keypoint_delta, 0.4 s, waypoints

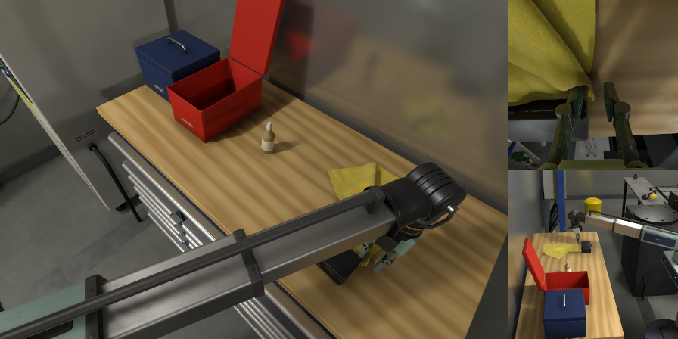R 277 598 242, -12 99 -12, 69 0 -73, 28. Base. Camera 624, 2 77 63, 100 -3 0

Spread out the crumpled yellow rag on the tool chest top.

R506455516499501506502501497
